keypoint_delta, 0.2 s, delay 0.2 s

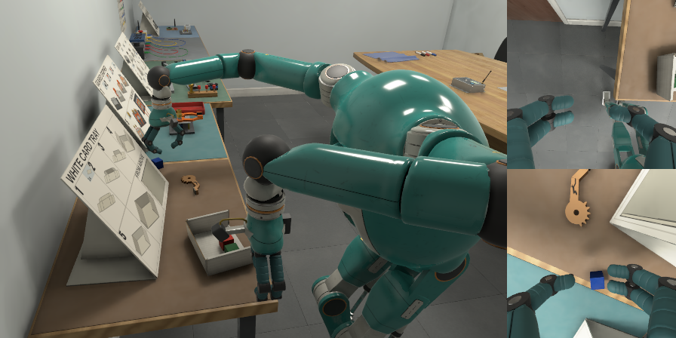R -273 550 1153, -1 100 -1, -75 -1 -66, 41, tips 0 -30 130, 12 28 131, -12 28 131. L 23 488 509, 0 100 0, -19 0 98, 45, tips 0 31 129, 12 -30 131, -12 -30 131. Base. Camera 629, 1 47 88, 100 -2 0

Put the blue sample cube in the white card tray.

R457504528499501505495500496t500500500i500500500m500501500 L500500500499500504500500495i500500501m500499500
